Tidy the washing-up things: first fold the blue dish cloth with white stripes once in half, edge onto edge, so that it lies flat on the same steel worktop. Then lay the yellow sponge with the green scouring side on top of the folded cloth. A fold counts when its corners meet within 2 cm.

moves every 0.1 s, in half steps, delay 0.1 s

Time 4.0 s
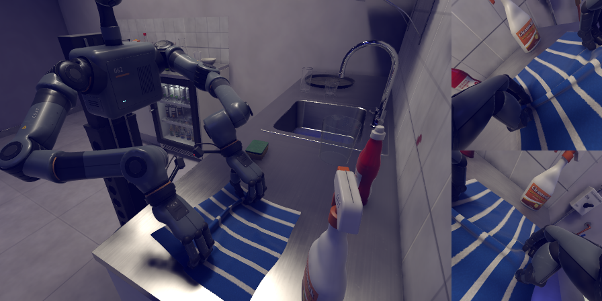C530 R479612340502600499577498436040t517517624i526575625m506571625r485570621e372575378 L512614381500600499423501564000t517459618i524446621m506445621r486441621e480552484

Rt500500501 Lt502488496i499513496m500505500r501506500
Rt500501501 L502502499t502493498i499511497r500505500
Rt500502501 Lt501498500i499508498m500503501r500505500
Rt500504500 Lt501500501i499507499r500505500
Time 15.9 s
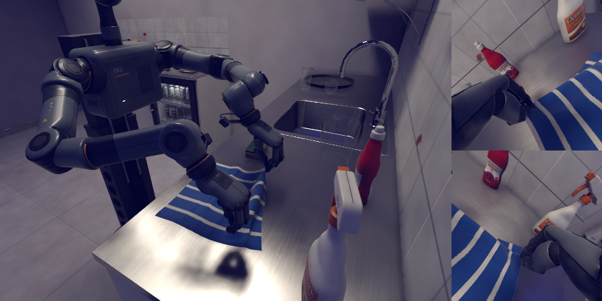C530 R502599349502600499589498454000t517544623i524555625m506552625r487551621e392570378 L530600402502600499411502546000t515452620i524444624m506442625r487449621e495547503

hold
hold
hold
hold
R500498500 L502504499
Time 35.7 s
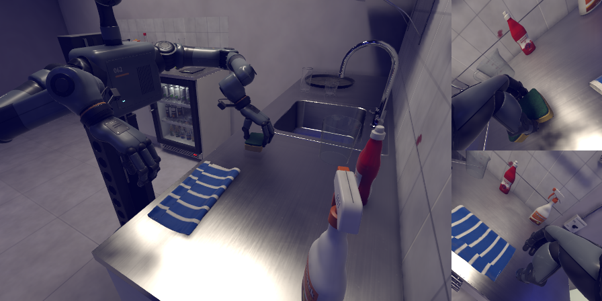C530 R449575364502600499591498458040t516519624i526575624m506575624r485575621e341559380 L527602447503600499410503543045t517485624i526423625m506423625r485425621e503546548

Lt500497500i500502500
hold
Lt500496500i500501500
L494498496
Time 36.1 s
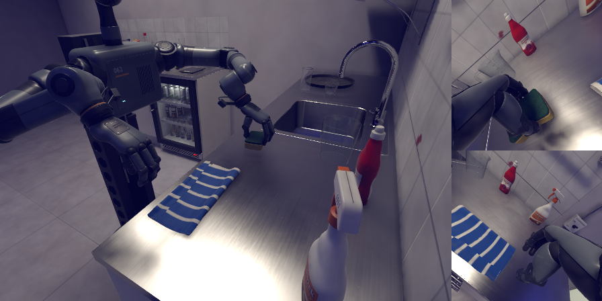C530 R449575364502600499591498458040t516519624i526575624m506575624r485575621e341559380 L528602447502600499410503543048t517488624i526423625m506424625r485427622e503545548

L479492477500502500500t499496500m500501500
L461484455
L448484437
L439484428
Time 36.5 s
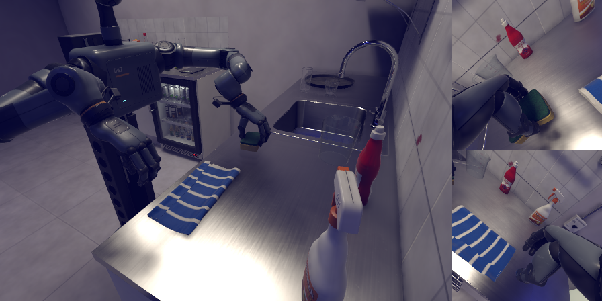C530 R449575364502600499591498458040t516519624i526575624m506575624r485575621e341559380 L522600440502600499410503544049t517489624i526423625m506423625r485427622e503545543

L436488427500502500500
L437492429
L437496429500502500500
L435498425499502498500e482512420
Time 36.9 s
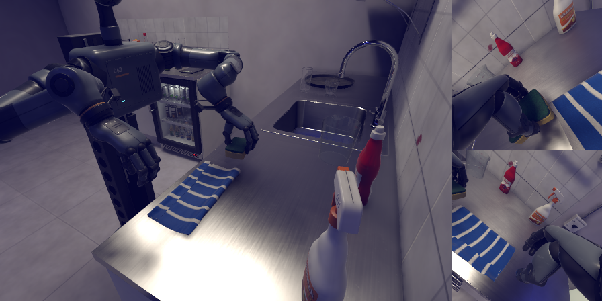C530 R449575364502600499591498458040t516519624i526575624m506575624r485575621e341559380 L509598424502600499411503545049t517489624i526423625m506423625r485427622e503546527

L436502427499502498500
L435504425500502500500
L438510426500502500500
L439516428
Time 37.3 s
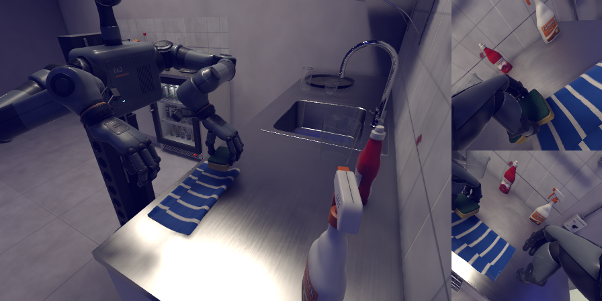C530 R449575364502600499591498458040t516519624i526575624m506575624r485575621e341559380 L495598408502600499411503546049t517489624i526423625m506423625r485427622e498547509

L442524433498502501500
L447530439498504501500
L460536455
L473538469e472504467
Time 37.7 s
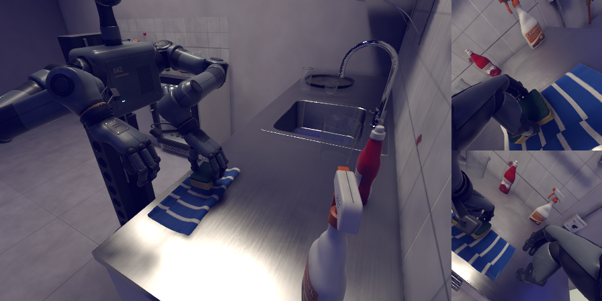C530 R449575364502600499591498458040t516519624i526575624m506575624r485575621e341559380 L483604394502600499412502548049t517489624i526423625m506423625r485427622e489549493

L486534485e484500481
L495526494t500496500i500501500
Lt500499500i500497500m500497500r500497500
Lt500504500i501492500m500491500r499488500
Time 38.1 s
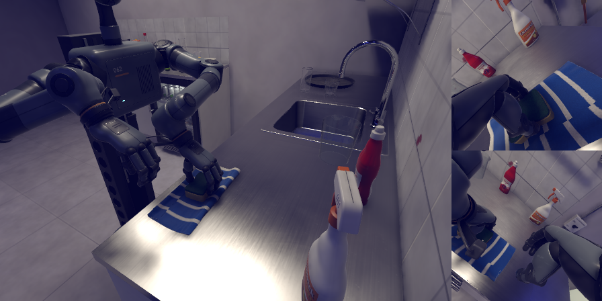C530 R449575364502600499591498458040t516519624i526575624m506575624r485575621e341559380 L481611391502600499412503548050t517490624i526422625m506423625r485427622e485550488

Lt500506500i501489500m500487500r499486500
Lt500506499i501490499m500489499r499486499
hold
Lt500502500i500498500m500498500r500496499
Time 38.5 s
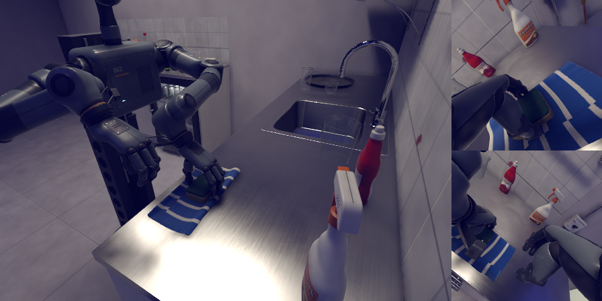C530 R449575364502600499591498458040t516519624i526575624m506575624r485575621e341559380 L481610391502600498412503548069t517496624i527411625m506410625r484412621e485550488

hold
hold
Lm500501500
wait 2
L500484500t500501500i500499500m500499500r500499500
L501466502t500502500i500498500m500498500r500498500
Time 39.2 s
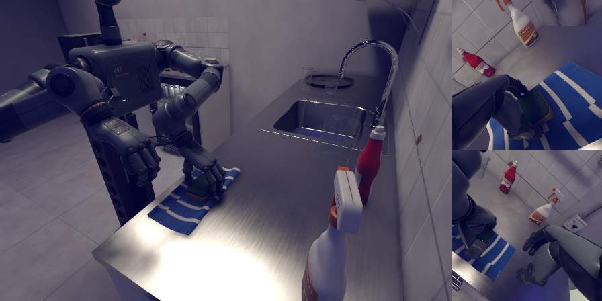C530 R449575364502600499591498458040t516519624i526575624m506575624r485575621e341559380 L481610391502600498412503548070t517497624i528410625m506410625r483409621e485550488

L503448505
L505438511t500502500i500498500m500497500r500498500
L511426521i500498500
L518422531t500502500i500497500m500497500r500497500
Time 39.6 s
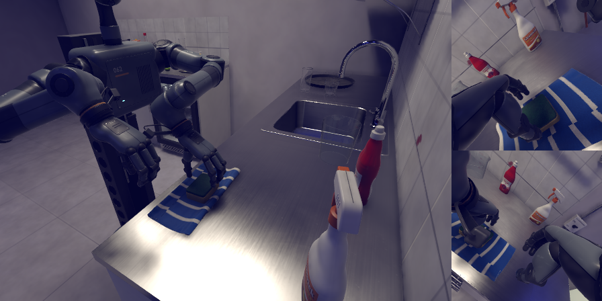C530 R449575364502600499591498458040t516519624i526575624m506575624r485575621e341559380 L481601392502600498412503548074t517499624i528408625m506408625r483408621e487545490

L523426542i500498500
L527436549t500503500i500498500m500498500r500497500e532480546
L530454550502500499500
L526468543m500499500
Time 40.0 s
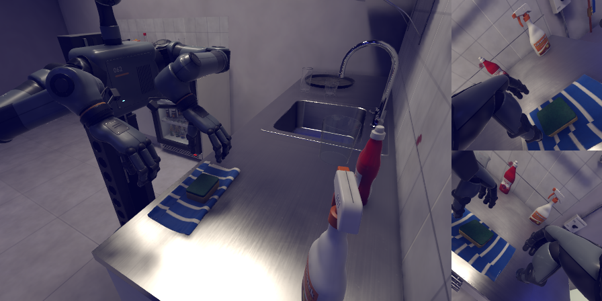C530 R449575364502600499591498458040t516519624i526575624m506575624r485575621e341559380 L486585400502600498412503548079t517501624i528405625m506405625r483405621e493538498

L514482524
hold
hold
hold
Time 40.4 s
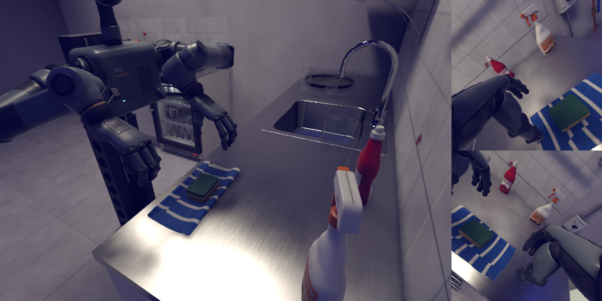C530 R449575364502600499591498458040t516519624i526575624m506575624r485575621e341559380 L489580406503600498412503548082t517503624i528405625m506404625r483404621e496536503

hold
L501500502
hold
hold
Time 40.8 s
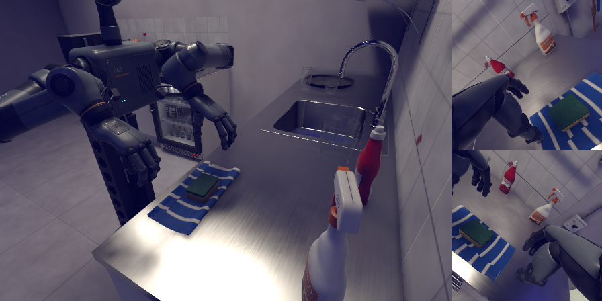C530 R449575364502600499591498458040t516519624i526575624m506575624r485575621e341559380 L489581406503600499412503548082t517503624i528405625m506404625r483404621e496536503

hold
hold
hold
hold
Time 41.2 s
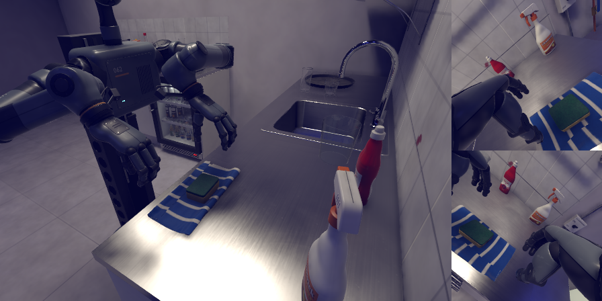C530 R449575364502600499591498458040t516519624i526575624m506575624r485575621e341559380 L489581406503600499412503548082t517503624i528405625m506404625r483404621e496536503

hold
hold
hold
hold
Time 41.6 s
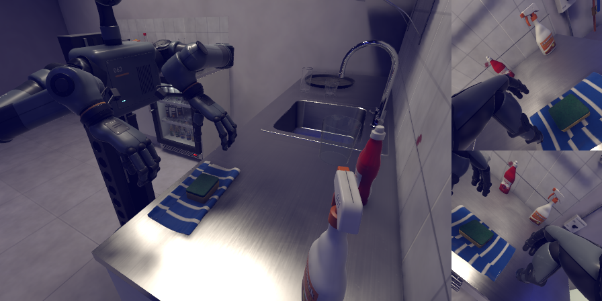C530 R449575364502600499591498458040t516519624i526575624m506575624r485575621e341559380 L489581406503600499412503548082t517503624i528405625m506404625r483404621e496536503

done
